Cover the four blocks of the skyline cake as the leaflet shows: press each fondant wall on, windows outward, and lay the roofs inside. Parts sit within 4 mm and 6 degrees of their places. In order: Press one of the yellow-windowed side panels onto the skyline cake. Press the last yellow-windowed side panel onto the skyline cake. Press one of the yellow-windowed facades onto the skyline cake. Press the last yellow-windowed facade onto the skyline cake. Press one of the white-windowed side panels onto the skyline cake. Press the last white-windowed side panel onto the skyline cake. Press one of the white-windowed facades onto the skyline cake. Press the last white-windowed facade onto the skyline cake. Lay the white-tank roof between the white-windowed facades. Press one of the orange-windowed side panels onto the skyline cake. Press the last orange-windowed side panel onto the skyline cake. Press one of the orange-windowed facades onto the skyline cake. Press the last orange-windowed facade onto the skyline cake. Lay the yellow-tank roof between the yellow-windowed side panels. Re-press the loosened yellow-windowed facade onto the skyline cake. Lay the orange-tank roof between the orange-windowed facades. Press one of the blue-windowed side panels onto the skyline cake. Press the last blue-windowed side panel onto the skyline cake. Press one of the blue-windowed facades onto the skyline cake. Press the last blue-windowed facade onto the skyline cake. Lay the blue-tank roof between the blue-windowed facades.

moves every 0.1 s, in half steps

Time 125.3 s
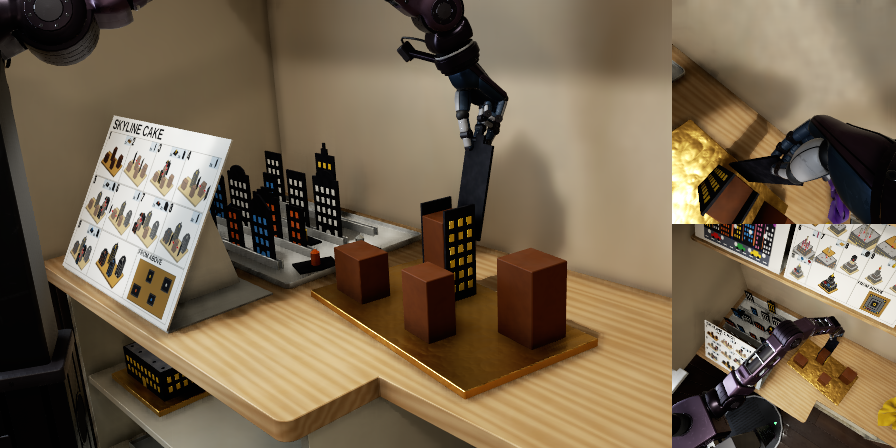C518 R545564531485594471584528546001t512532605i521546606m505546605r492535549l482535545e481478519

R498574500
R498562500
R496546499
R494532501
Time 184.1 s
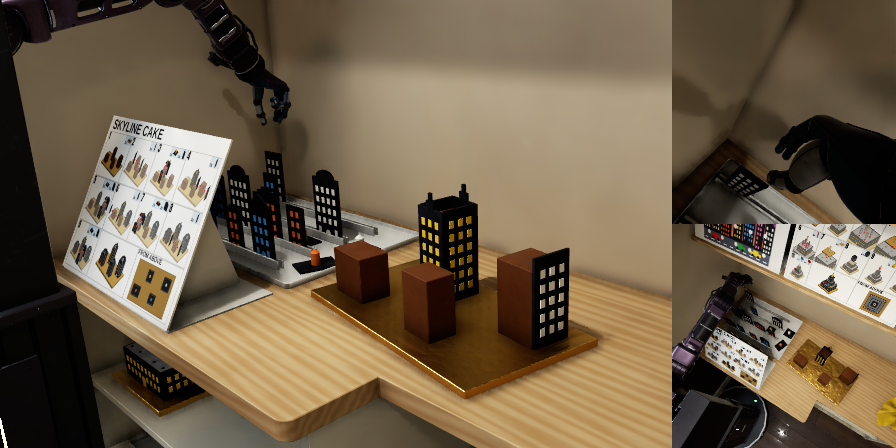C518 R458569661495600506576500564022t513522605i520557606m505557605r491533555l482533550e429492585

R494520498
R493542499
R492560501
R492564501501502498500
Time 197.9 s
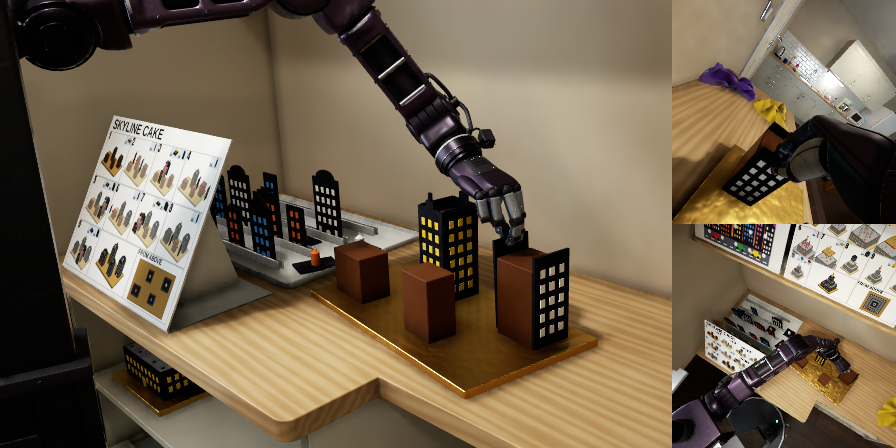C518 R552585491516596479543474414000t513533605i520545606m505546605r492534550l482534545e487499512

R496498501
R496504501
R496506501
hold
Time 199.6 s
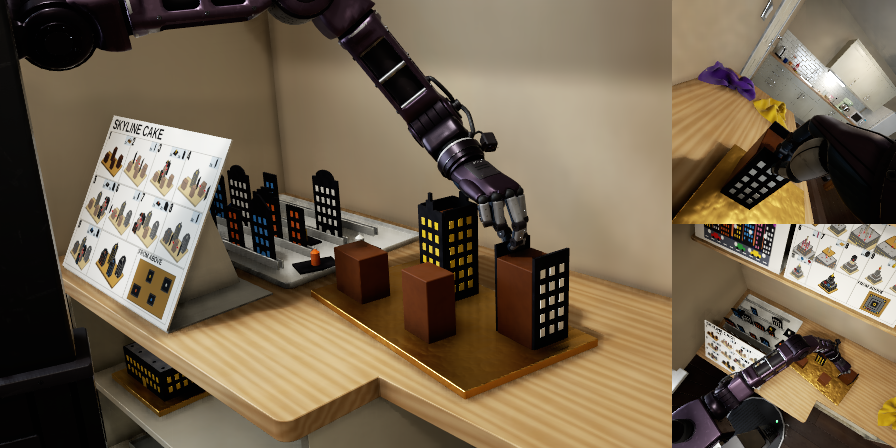C518 R552586490516596479543474414000t512533605i520545606m505546605r492534550l482534545e487501513

R497498495
R498498493
Rt501509497i500496499
hold
hold
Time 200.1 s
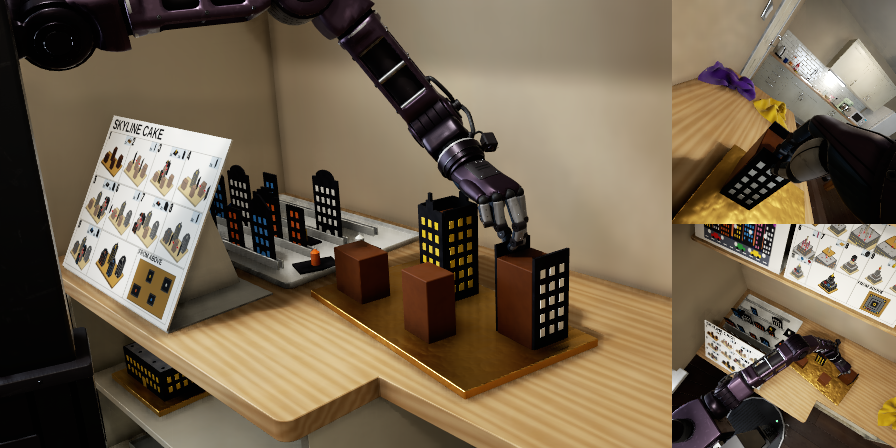C518 R552586490516597480543474414001t513532605i521544606m505545605r492534550l482534545e487501513

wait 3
Rt500505499i500499500m500499500
R496498499t500501500i500501500m500501500
Rt500498500i500502500m500502500
Rt500496500i501506501m500504500
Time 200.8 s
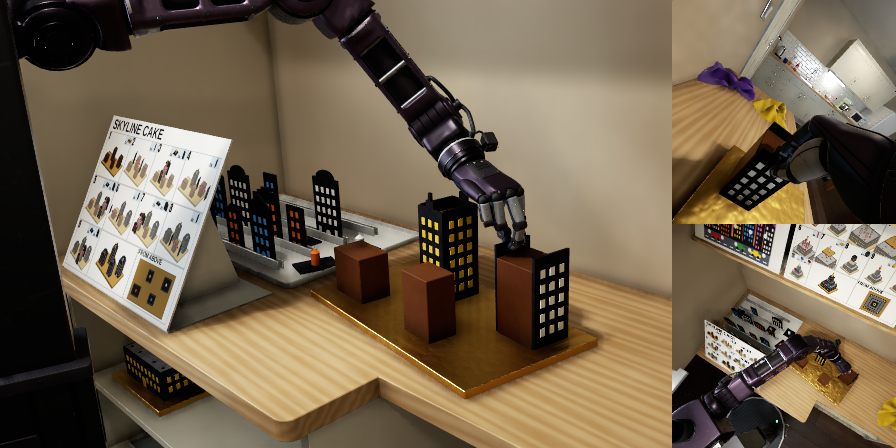C518 R552586490516596479543474414004t512529606i520544606m505547605r492534550l482534545e487501513

Rt500495499i501509500m500505500r500500501l500500501
Ri499507499r500499503l500499502
Rt500499499i499505499r500499504l500498503
Rt500501499i499502499r500500504
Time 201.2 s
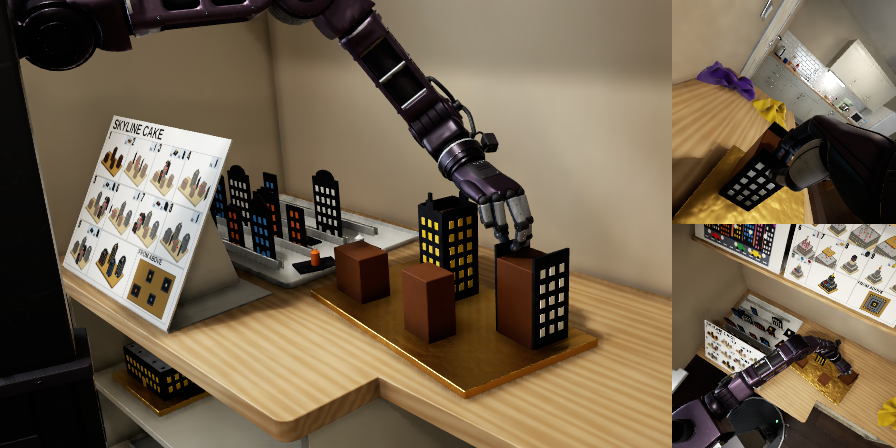C518 R552586490516596479543474414013t512526605i520552606m505551605r492533553l482532548e487501513

Rr500500502l500500501
Rt500498500i500502500m500503500r500500501l501500501
Rr500500501
Rt500494500i500505500m500506500l500500501
Rt500496500
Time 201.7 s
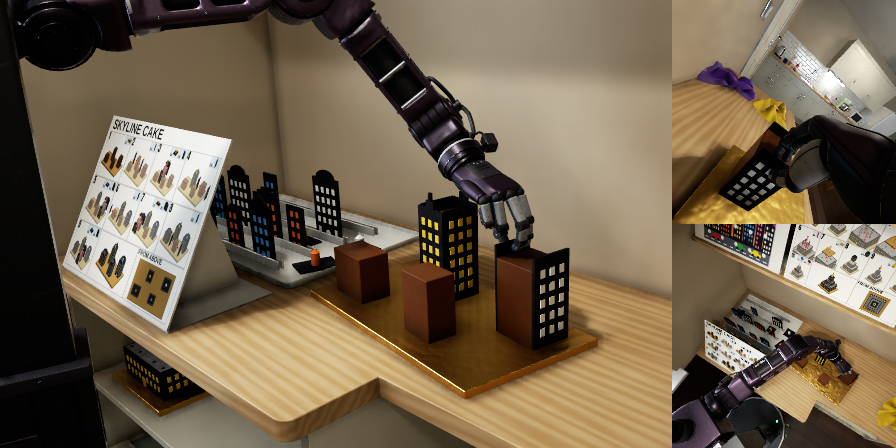C518 R552586490516596479543474414018t512524604i520554606m505555605r492534555l482532549e487501513

hold
hold
Ri500501500l501500501
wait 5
R497478503
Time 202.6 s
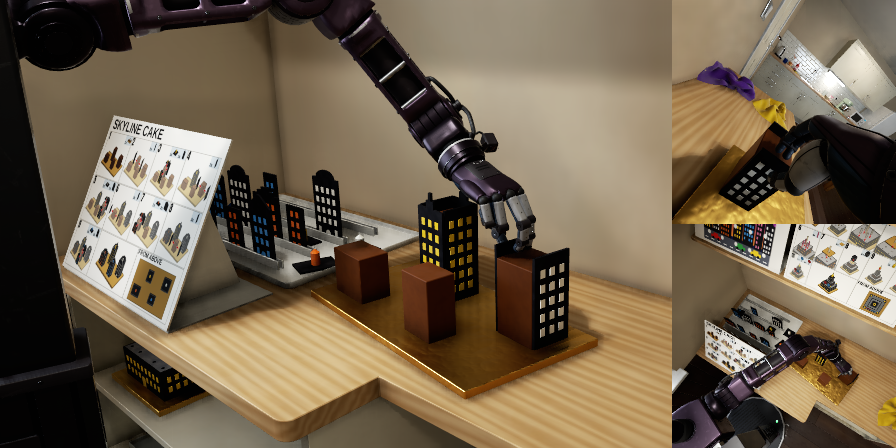C518 R552586490516596479543474414024t512521604i520558605m505558605r492534555l482532550e487501513

R495456503
R494432500e497440482
R489424496
R487422496
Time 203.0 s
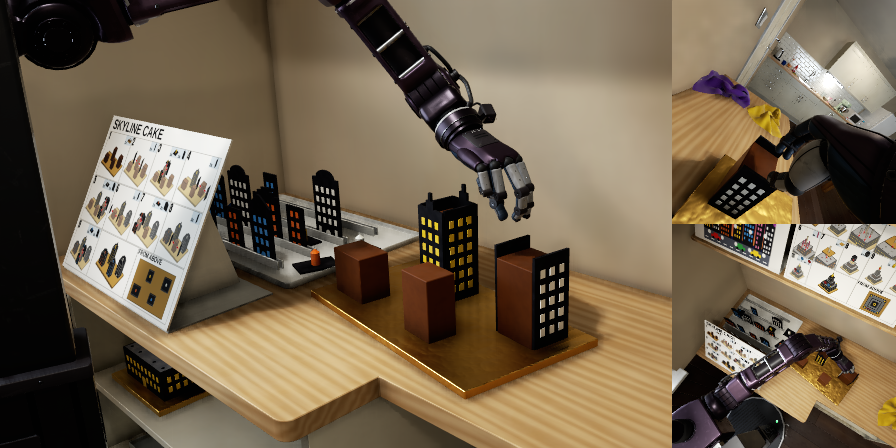C518 R552574489517596479543474414024t512521604i520558605m505558605r492534555l482532550e486491510

R486430497
R490454499
hold
hold
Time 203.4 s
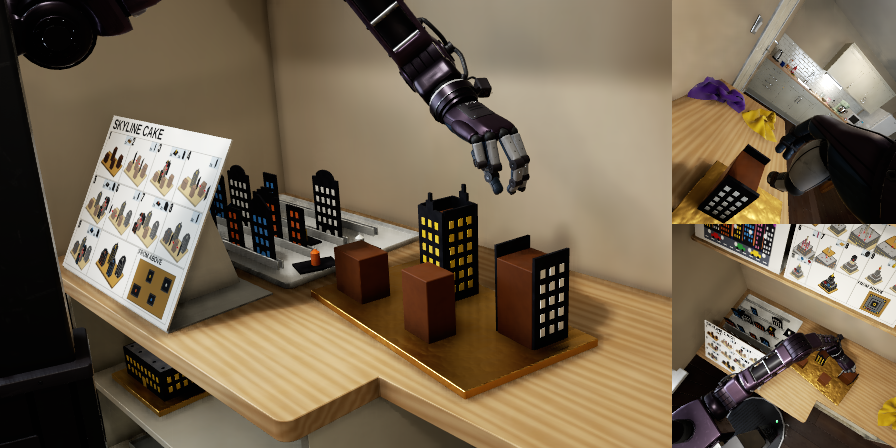C518 R550566489517596479543474414024t512521604i520558605m505558605r492534555l482532550e485482507

hold
hold
hold
R499498504499496502500
R505498510499486504500
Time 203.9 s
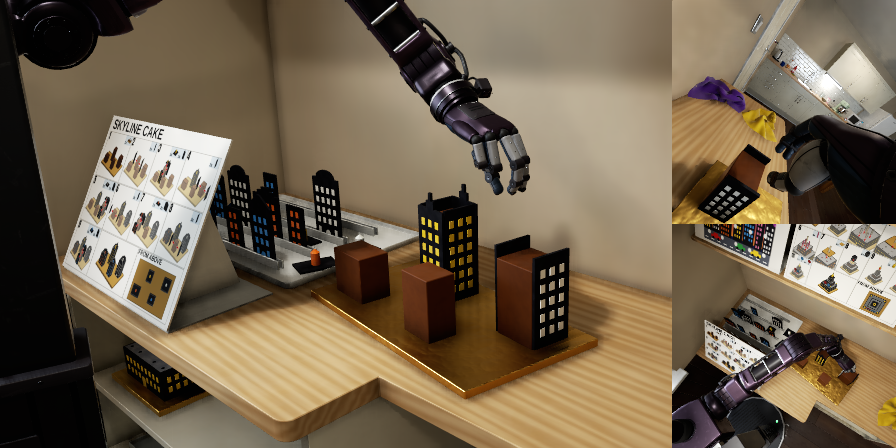C518 R550566489516596479544474414024t512521604i520558605m505558605r492534555l482532550e485482507

R514498521499472508500
R521500532497454514500e497498509
R525500546494438517500e495496515
R525502559491422522500e494496517
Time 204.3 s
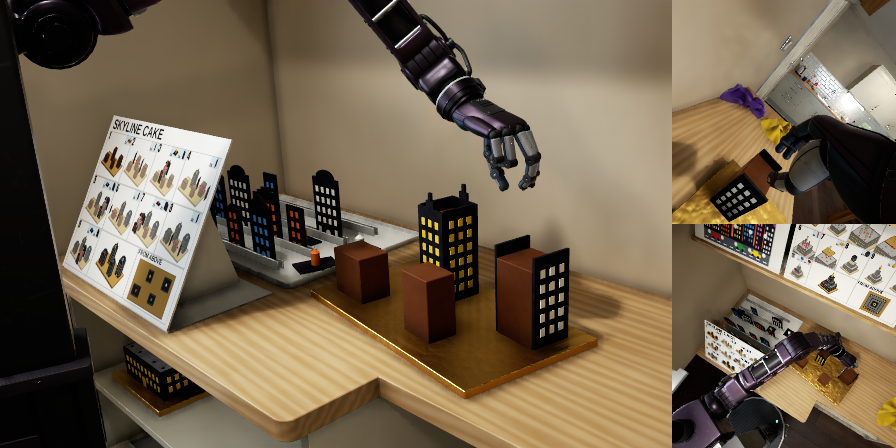C518 R554567495513597481567477430024t512521604i520558605m505558605r492534555l482532550e484481508

R520502572485406527500e495496515
R513504582482392530500e494496519
R497506592477380530500e491492520
R480506603473366531500e491492522
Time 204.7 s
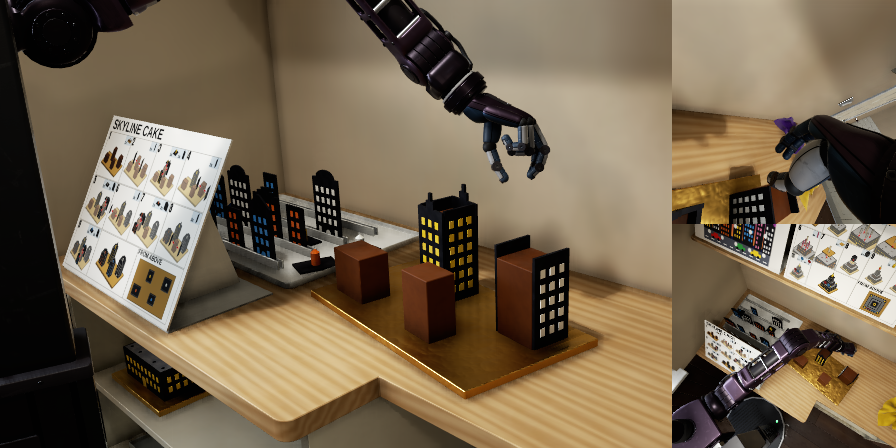C518 R556568509509597477599489491024t512521604i520558605m505558605r492534555l482532550e483480512

R457506623466346531500e489490528
R432504648461328529500e486492535
R401500671461306523500e482492542
R371500672460294520500e478494547
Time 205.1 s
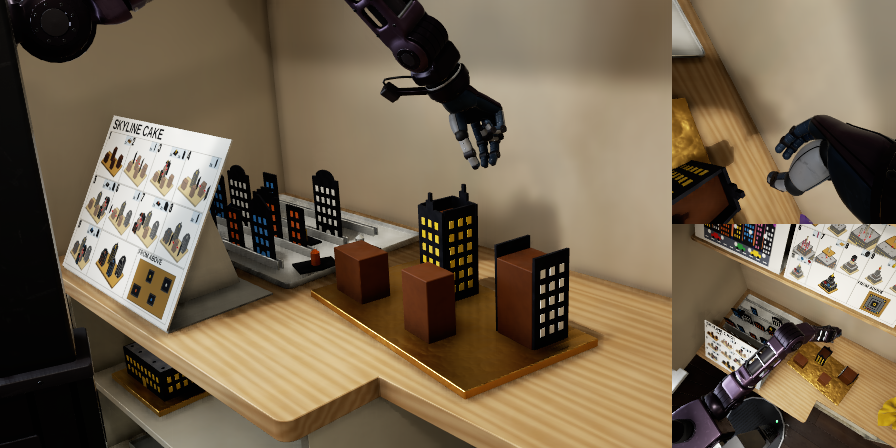C518 R546568534523592468552516584024t512521604i520558605m505558605r492534555l482532550e480477518

R354500647463292517500e477498551
R348500609466300518500e477504551
R351500573470312520500e480508546
R367498540473328523500e479510544
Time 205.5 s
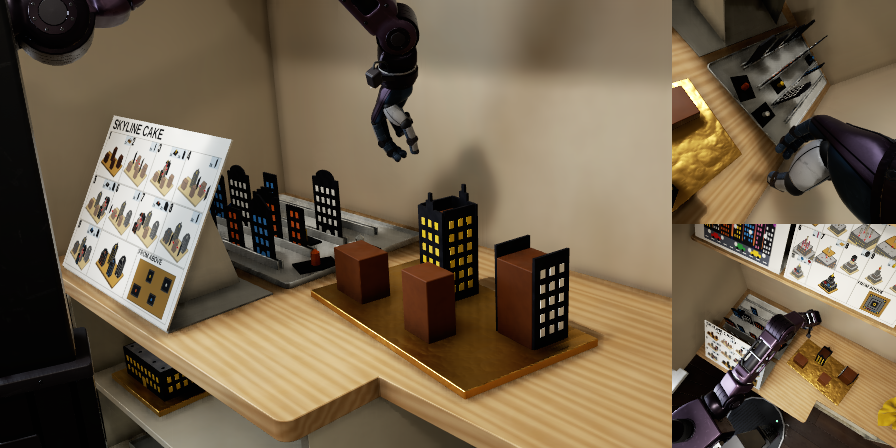C518 R520568557541591493433536564024t512521604i520558605m505558605r492534555l482532550e475476527

R386496515475348525500e482514540
R406494498476368528500e484516537
R427490491479392527500e485516531
R448488487484416524500e490514524
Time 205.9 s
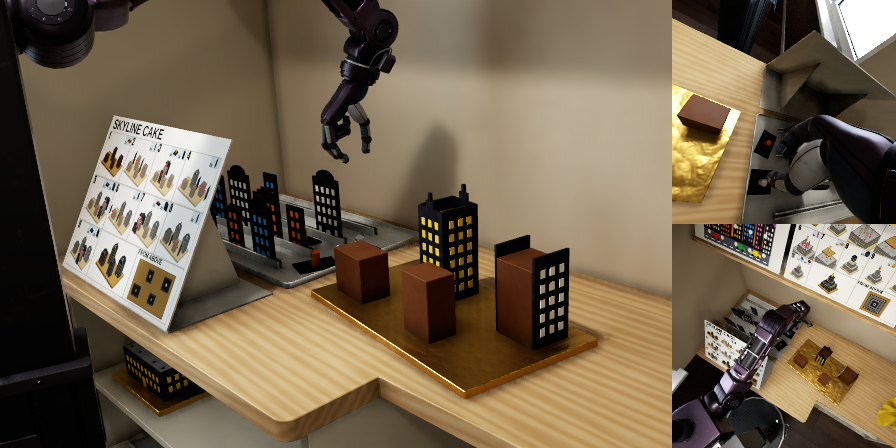C518 R502567560524597509405525480024t512521604i520558605m505558605r492534555l482532550e471477534

R462490487485438518500
R476492490489460513500
hold
R494498498499494504500
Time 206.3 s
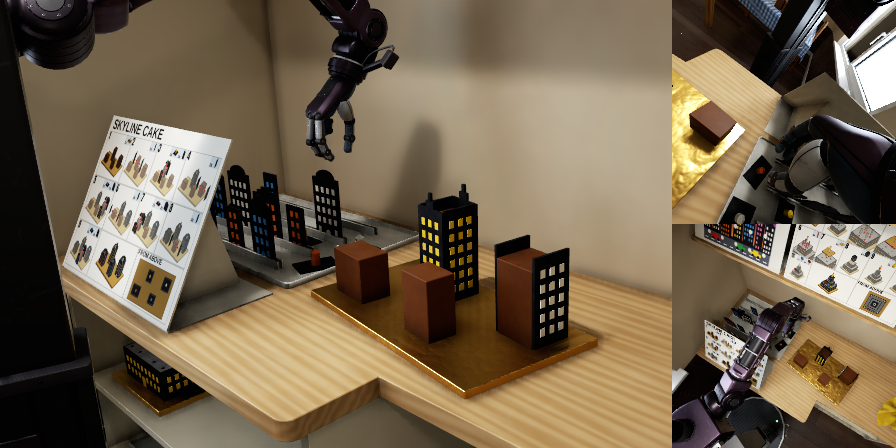C518 R497566558512599508414515451024t512521604i520558605m505558605r492534555l482532550e470478537

hold
hold
hold
B505501502
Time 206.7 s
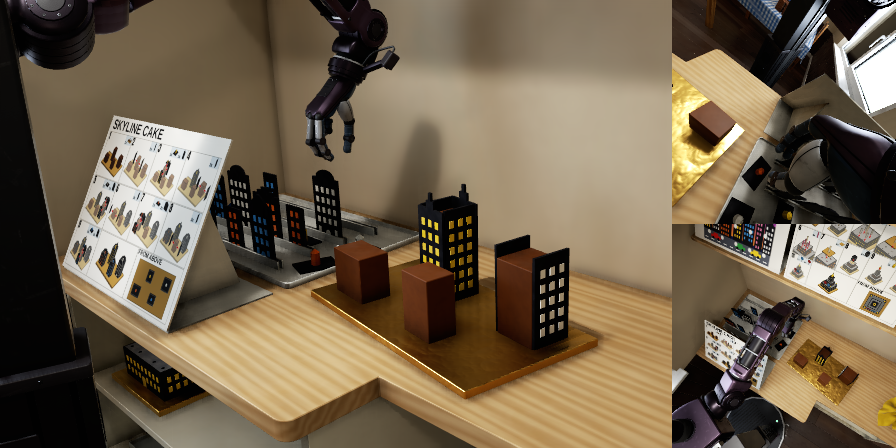C518 R497566559511599508414514450024t512521604i520558605m505558605r492534555l482532550e470478537

B515504507
B529507513
R491500508 B541510518
B551513523
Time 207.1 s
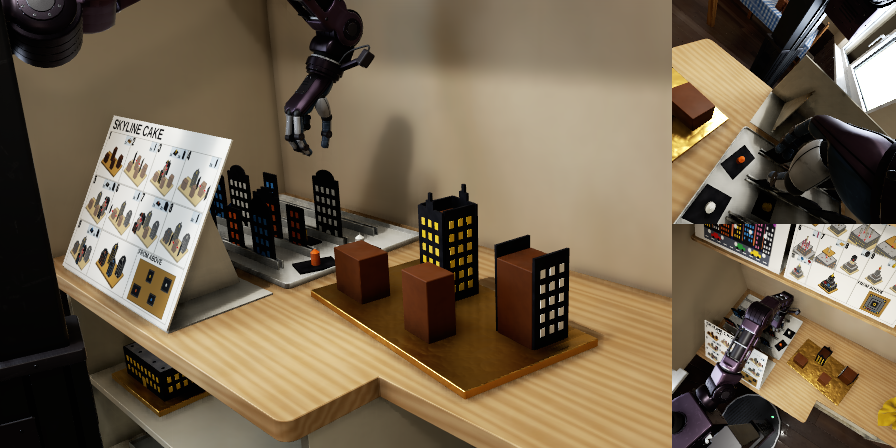C518 R485566574511599509416514447024t512521604i520558605m505558605r492534555l482532550e461478549

B558516526
B561516527
B559515526
B554514525
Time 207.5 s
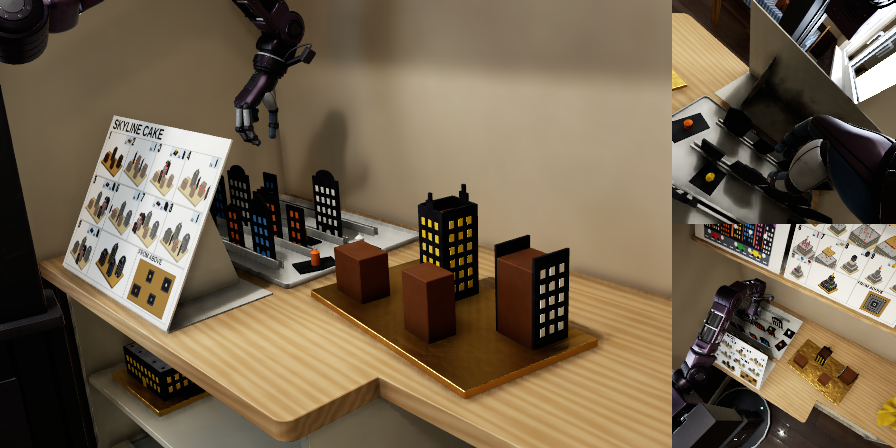C518 R459566603510599509421514440024t512521604i520558605m505558605r492534555l482532550e438478575

B546512521
B535509516
B522506510
hold
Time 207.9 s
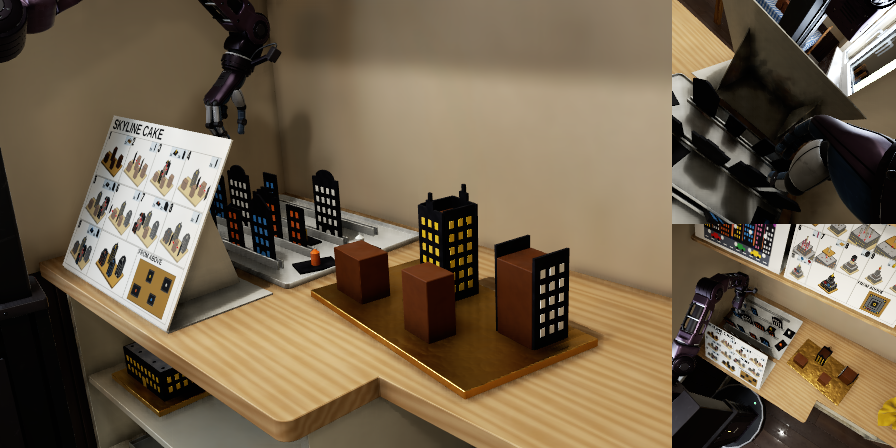C518 R446566618510599509423514437024t512521604i520558605m505558605r492534555l482532550e423479591

hold
hold
hold
hold
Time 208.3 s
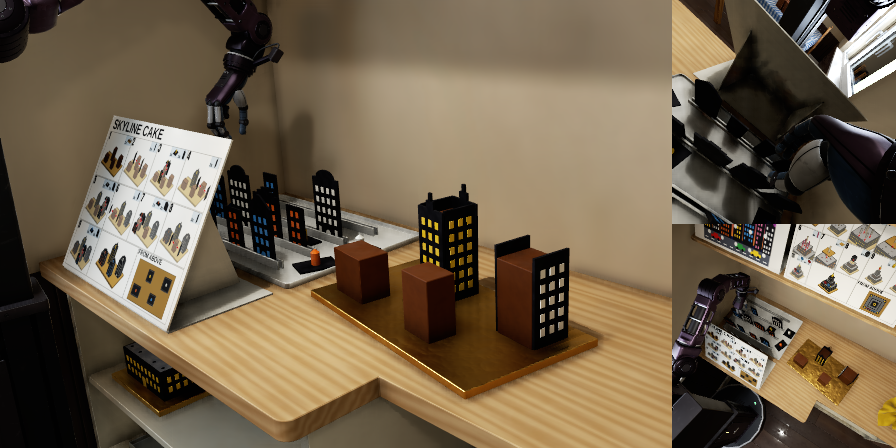C518 R446566617510599510423514437024t512521604i520558605m505558605r492534555l482532550e423479591

hold
hold
hold
hold
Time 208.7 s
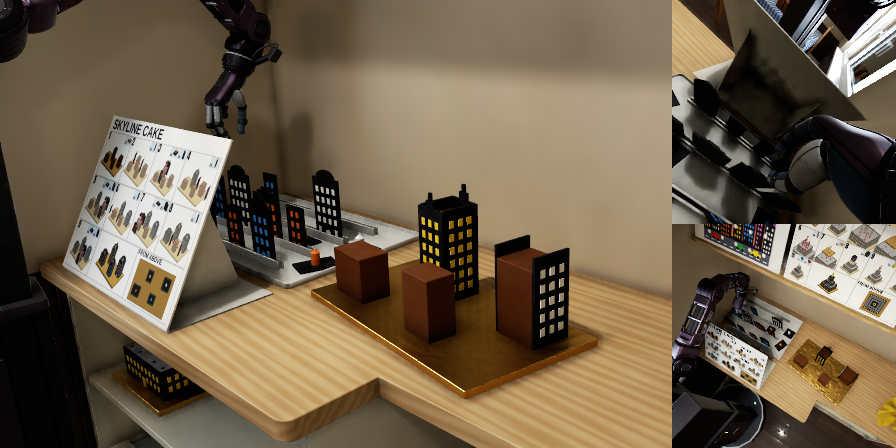C518 R446566617510599510423514437024t512521604i520558605m505558605r492534555l482532550e423479591

hold
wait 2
R495520504t500501500i500499500m500499500
R493544512500498500500
R495568513
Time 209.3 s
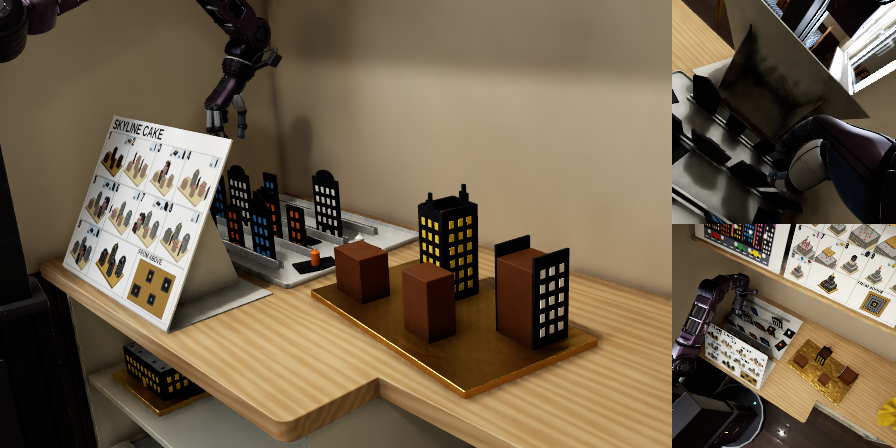C518 R445570618510599510424514437023t512522604i520557605m505557605r492534555l482532550e424482592

R495576509501498498500
R496572503
R496558500
R496544498
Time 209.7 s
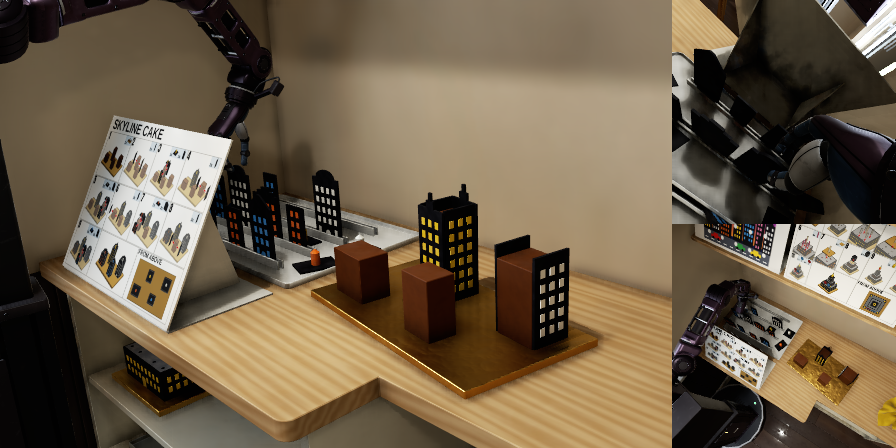C518 R445584619510599509424514436022t512522604i520557605m505557605r492534555l482532550e427493593

R497532496
R499518497
hold
R496498498
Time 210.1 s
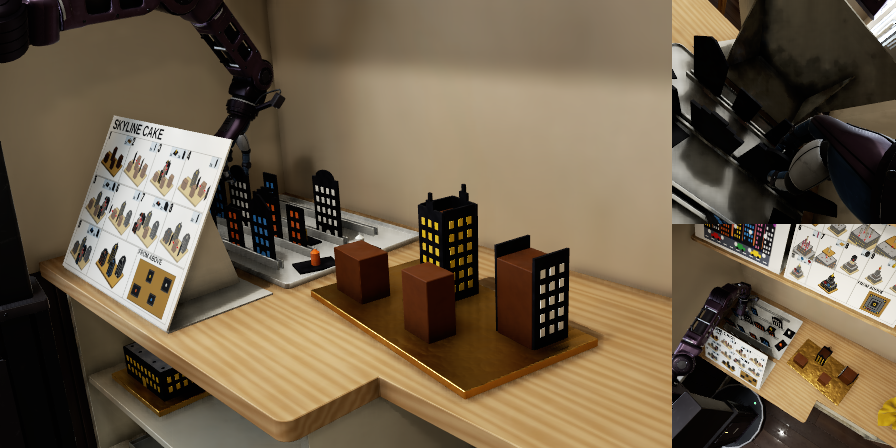C518 R445589619510599510424514436022t512522604i520557605m505557605r492534555l482532550e428497593

hold
hold
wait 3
Rt500505500i500495500m500495500
hold
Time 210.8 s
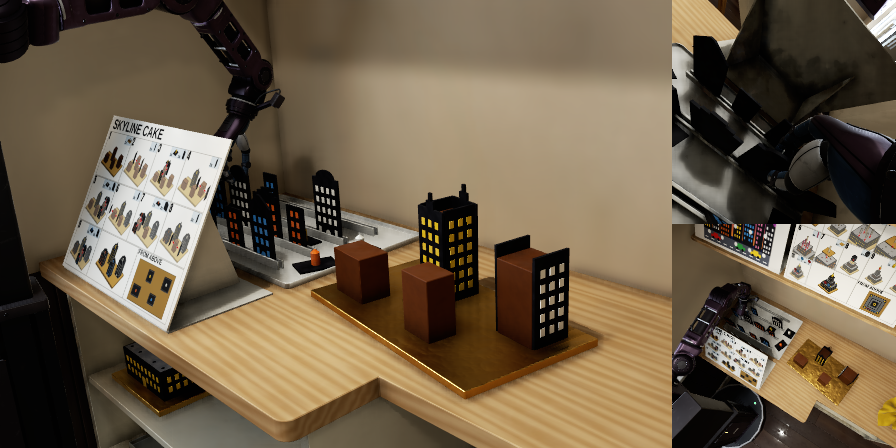C518 R445588619510599510424514436022t512522604i520557605m505557605r492534555l482532550e427497593

Ri500494500m500495500
Rt500504500i500494500m500495500
Rt500504500i500494500m500495500
Rt500504500i500494500m500495500
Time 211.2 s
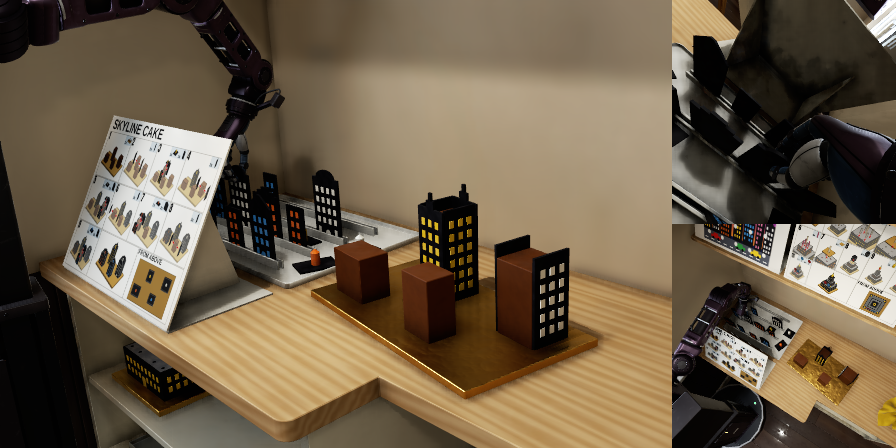C518 R445588619510599510424514436007t512529604i520548606m505549605r492534555l482532550e427497593

Rt500504500i500494500m500495500
Rt500504500i500495500m500495500
Rt500502500i499497499m500499500
Rt501507497i499497498m500499498r500500498l500501499
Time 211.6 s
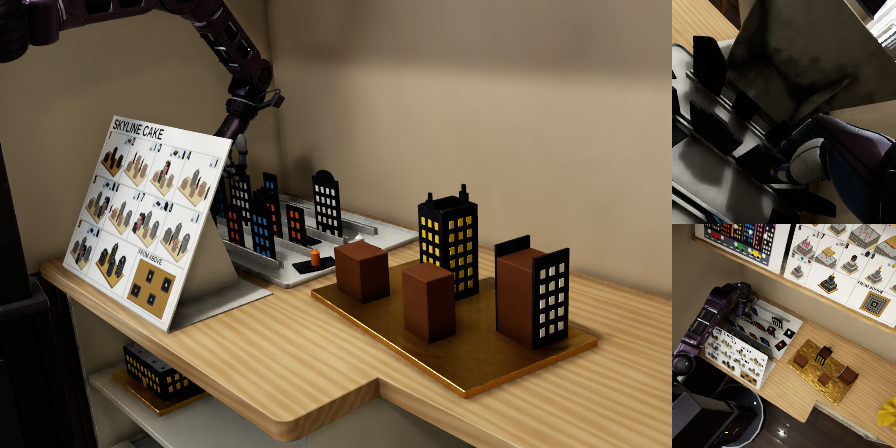C518 R445588619510599510424514436002t512530605i520544606m505545606r492534555l482532550e427497593

Rl500500498
Rt501509498i499495499m500497499r500500497
Rt501507498l500500498
Ri499494498r500500498l501500498
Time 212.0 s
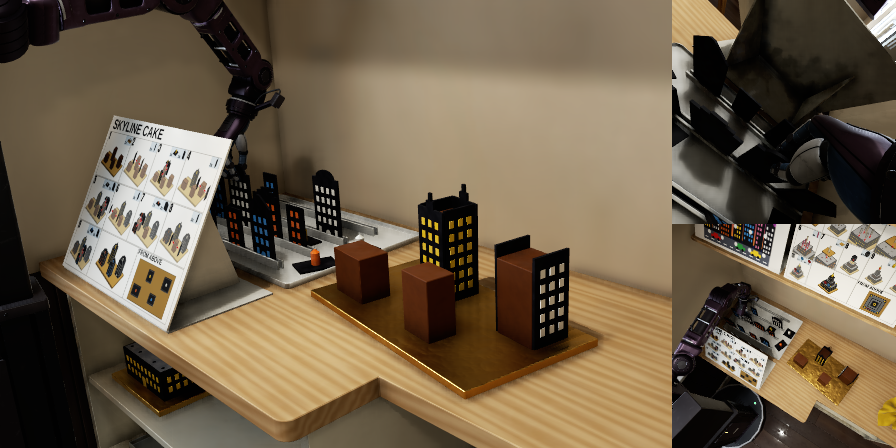C518 R445588619510599510424514436001t513532605i520544606m506545605r492534553l482533548e427497593

Rm499496499r500500498
Rl500501498
hold
R499498497
Rm500498499r500501499l500501499
R499498497
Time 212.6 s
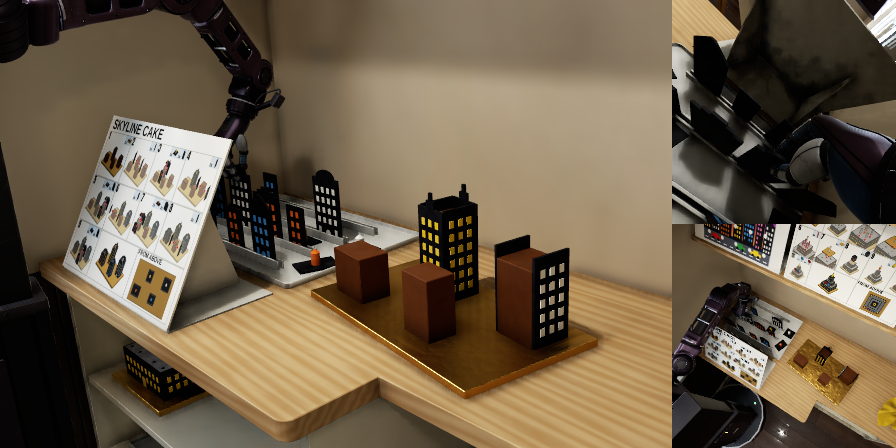C518 R445588619510599510424514436001t513531605i521543606m505544605r492534550l482534545e428497593

hold
hold
R498476499
R500454500
R498444499500496500500
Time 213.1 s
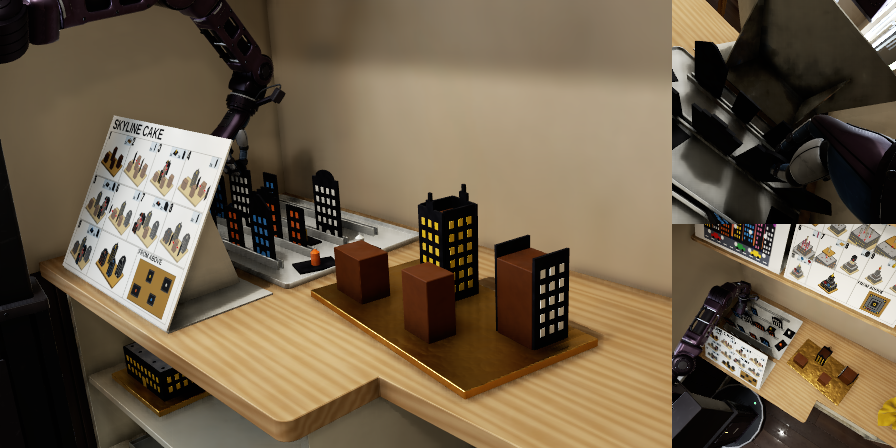C518 R445585620510599510424514436001t513531605i521544606m505544605r492535550l482534545e427494593

R497448496500490500500
R496460498500480500500
R498470499500472500500
R498474499500464500500
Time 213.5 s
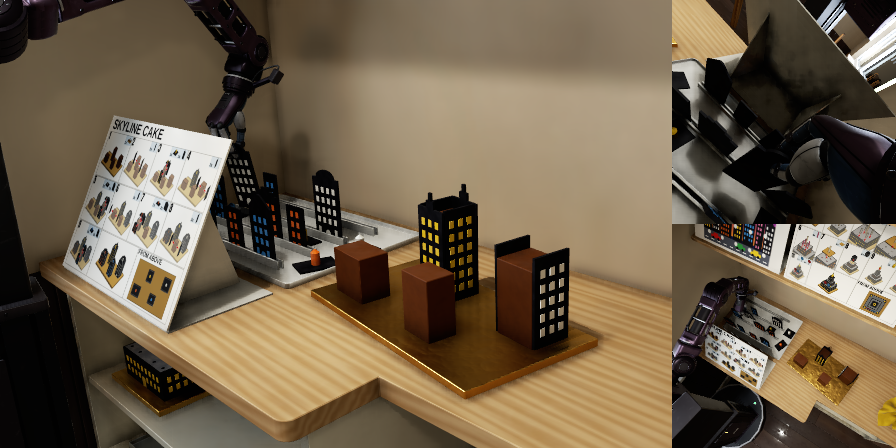C518 R445577620509599511432514428000t512531604i521543606m505545606r492535550l482534545e425487593

R499472497500460500500
R497470496501458498500
R497472496501458498500
R499472497501458498500
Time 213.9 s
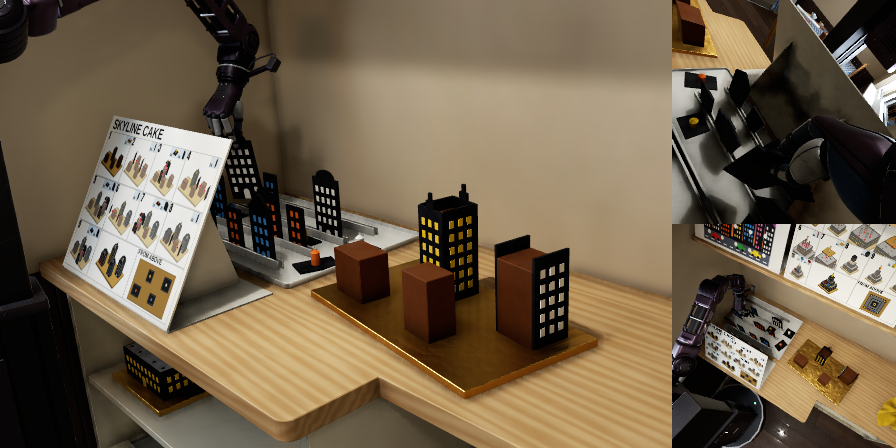C518 R445572620506599514454515413000t512531604i521543606m505545606r492535550l482534545e422482593

R499472497500458500500
R499474497500458500500
R497474496501458498500m500496498
R498472499501458498500
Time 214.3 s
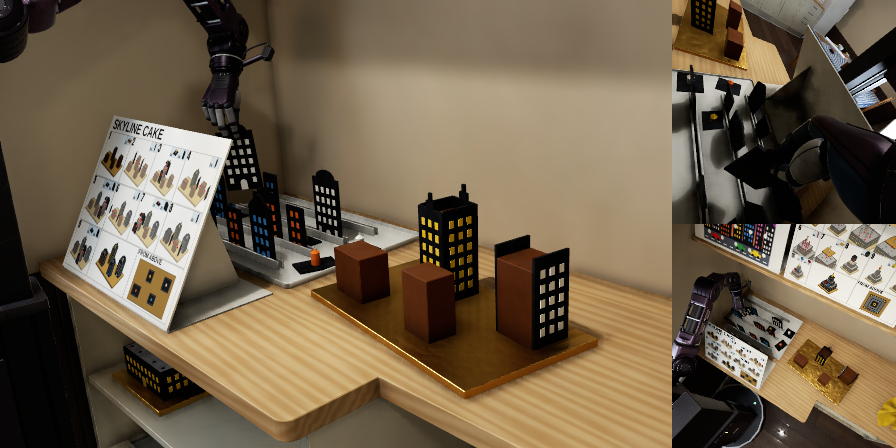C518 R445567620502599516481516403000t512531604i521543606m505545606r492535550l482534545e420476593

R498470499501458498500
R498470499502458501500
R498472499502458501500e482470495
R498472499500458500500
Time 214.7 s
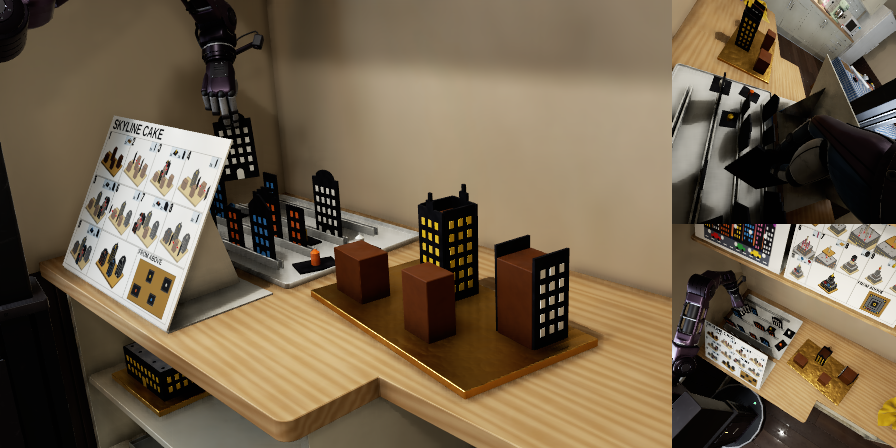C518 R445562620498599517505517402000t512531604i521543606m505545606r492535550l482534545e417470592

R498472499500458500500
R499472497500456500500
R499472497502456501500
R499472497503458499500
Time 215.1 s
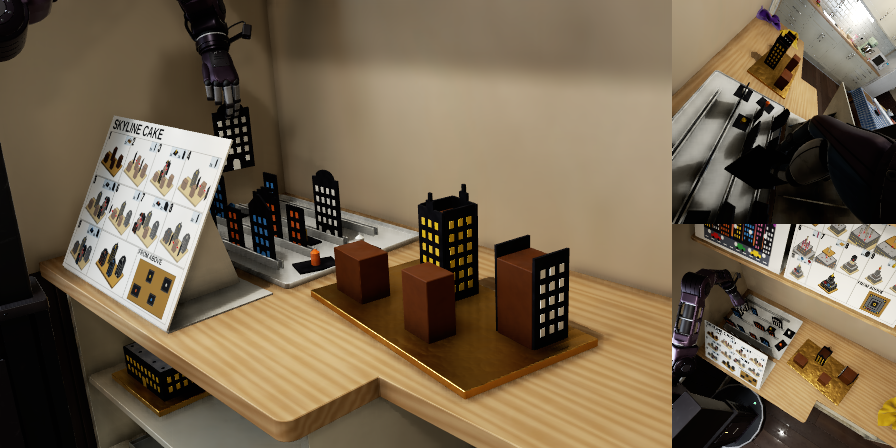C518 R445556620492598516536517408000t512531604i521543606m505545606r492535550l482534545e414464590

R498472499503458499500
R498472499500458500500
R498474499500458500500
R499474497500458500500
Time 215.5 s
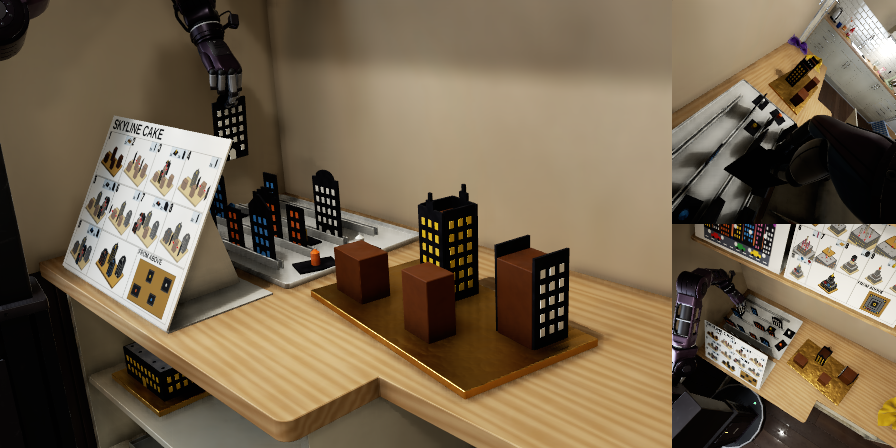C518 R444551620488598513560518422000t512531604i521543606m505545606r492535550l482534545e412459586

R500472500502458501500
R500470500502458501500
R498472499502458501500e514482464
R498474499500462500500e519486465
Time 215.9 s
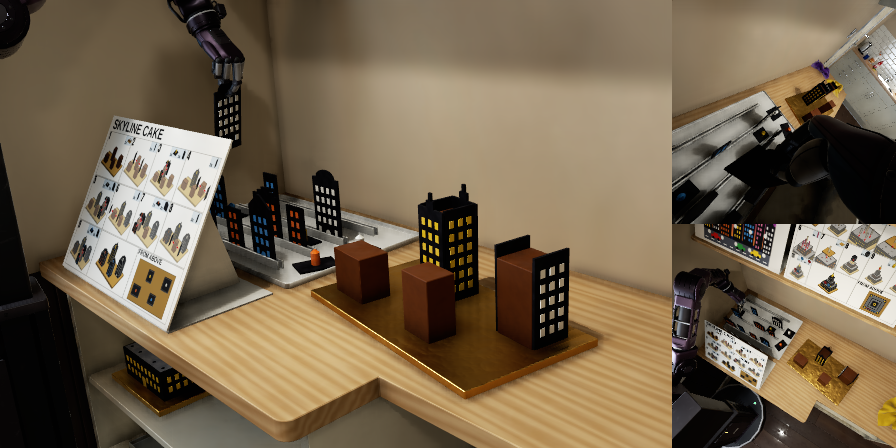C518 R444547620485598511578519440000t512531604i521543606m505545606r492535550l482534545e413454580

R501478498500466500500e526492464
R505480496500470500500e528494465
R509484491502472501500
R517488484501472503500
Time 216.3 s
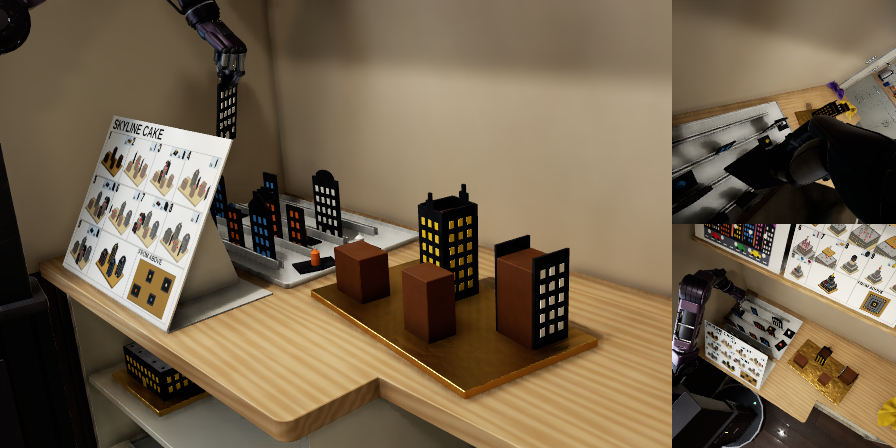C518 R444543620482598507589519459000t512531604i521543606m505545606r492535550l482534545e417452573

R525490477500472500500
R541492465500470500500
R555494455500468500500
R567496445500464500500
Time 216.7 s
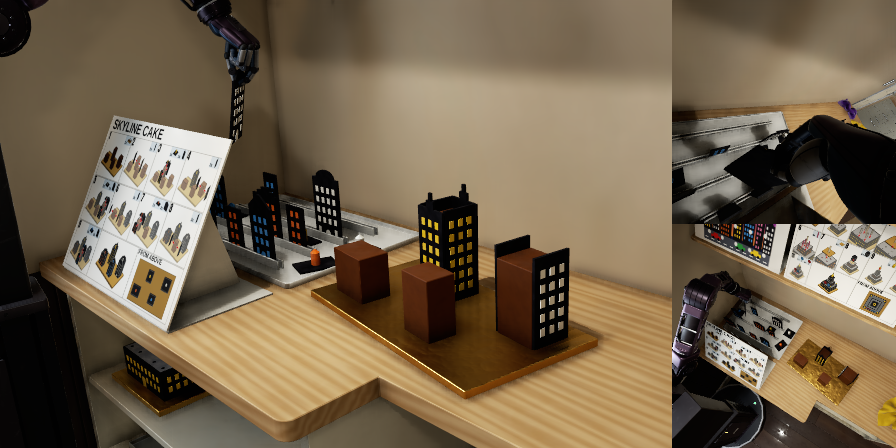C518 R452541614480598503596520480000t512531604i521543606m505545606r492535550l482534545e422451565

R577498439500460500500
R583498433500458500500t502508498
R584498431500458500500
R585498429500458500500
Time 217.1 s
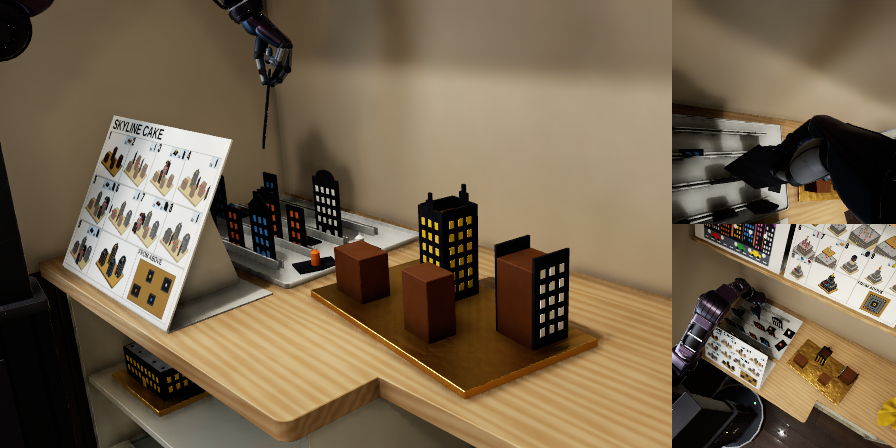C518 R468541601479598498598521506000t513531605i521543606m505545606r492535550l482534545e429453550

R584496431500456500500
R584498431499458502500
R584498434498458499500
R581500436498460499500
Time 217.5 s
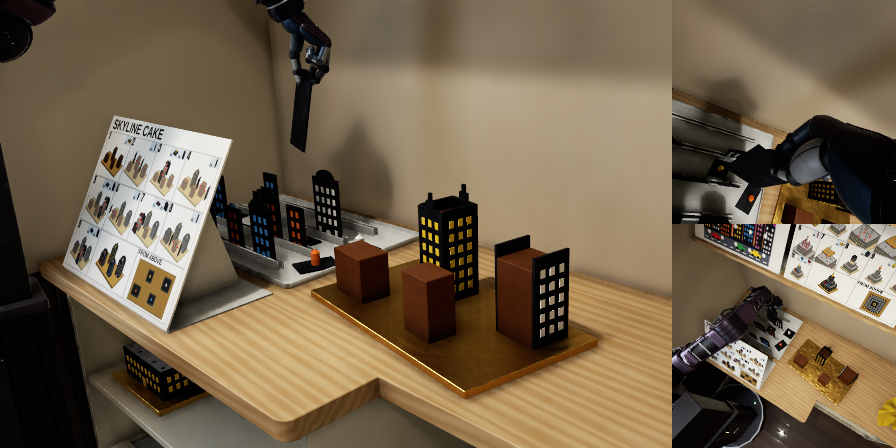C518 R485541587479598492592522533000t513531605i521543606m505545606r492535550l482534545e438462533

R575502440498462499500
R565502446498466499500
R554500458498472499500
R531498476
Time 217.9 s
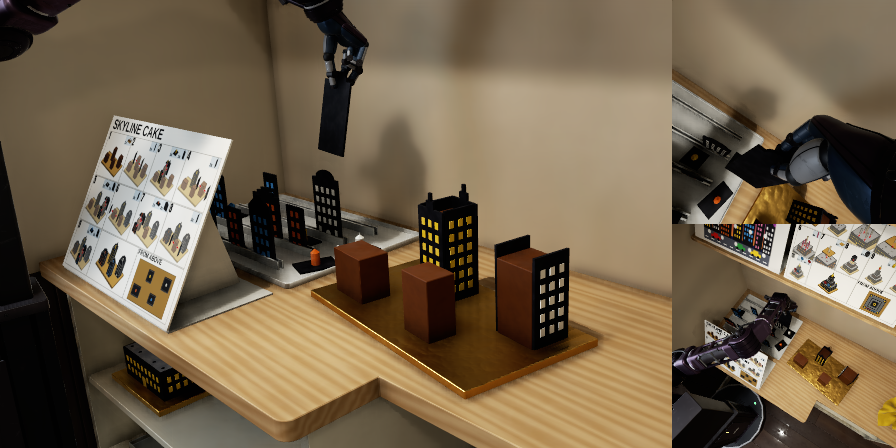C518 R498541576482597487582522553000t513531605i521543606m505545606r492535550l482534545e443474522

R509498491500494500500
R498498499
hold
R497498501498500499500
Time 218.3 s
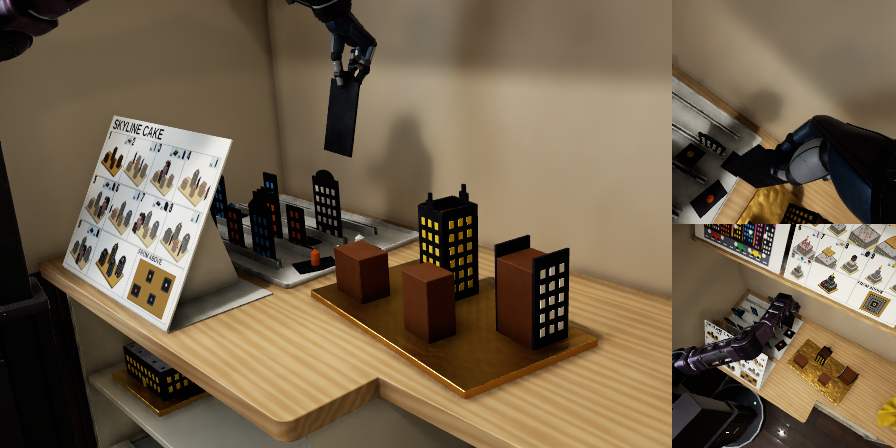C518 R500541575482597487580522555000t513531605i521543606m505545606r492535550l482534545e444476522

hold
hold
B498500500
B492498499
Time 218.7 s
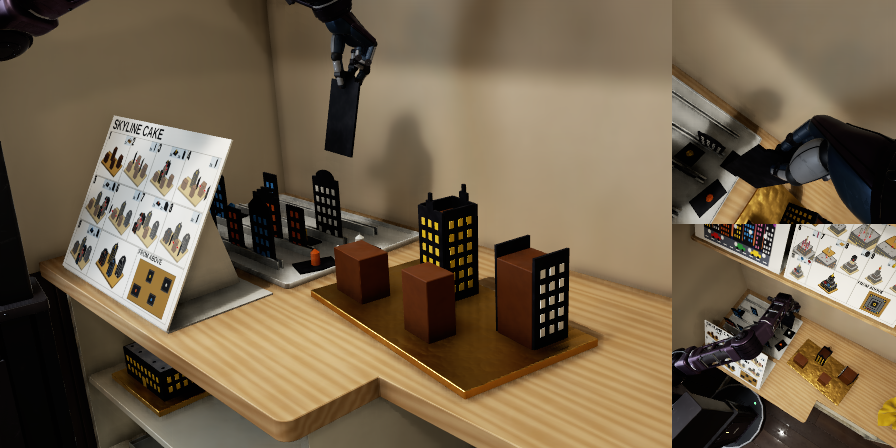C518 R500541575482597486580523555000t513531605i521543606m505545606r492535550l482534545e444476522

B484496498
R500500496 B476495497
B467494496
B460492495
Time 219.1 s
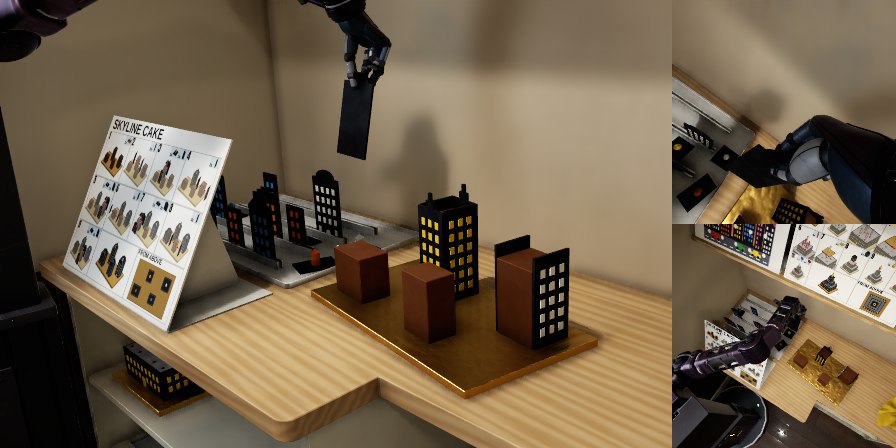C518 R507541567482597486581523554000t513531605i521543606m505545606r492535550l482534545e450476514

B453490494
B449489494
B444489494
B440488493
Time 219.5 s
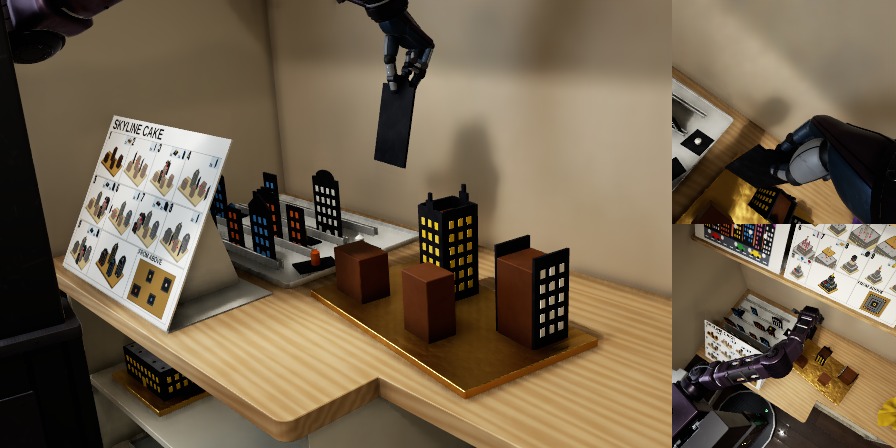C518 R523541547482597487582523553000t513531605i521543606m505545606r492535550l482534545e465476496

B438488492
B437487492
B439488492
B439488493
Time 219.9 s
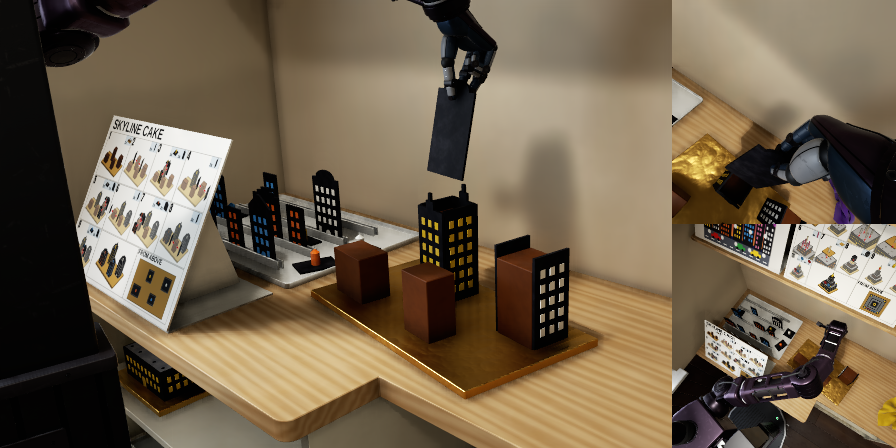C518 R540541526481597487583523551000t513531605i521543606m505545606r492535550l482534545e483476473

B443488493
B446489494
B453490494
B458491495
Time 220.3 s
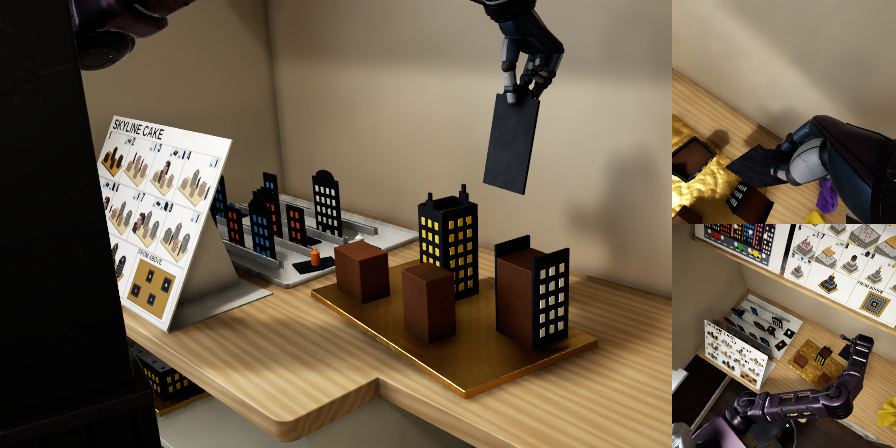C518 R558541501481597488584523549000t513531605i521543606m505545606r492535550l482534545e498476453

B465493496
B472495497
B480496497
B489497498
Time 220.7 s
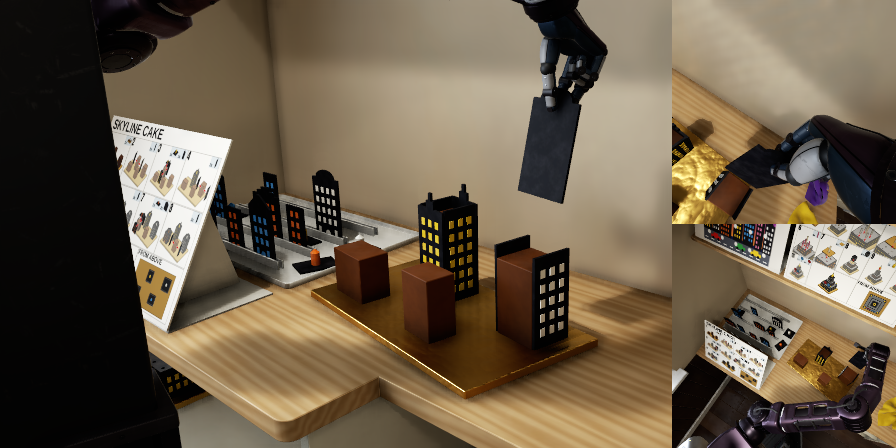C518 R566541490481597488584523549000t513531605i521543606m505545606r492535550l482534545e506476442

hold
hold
hold
hold
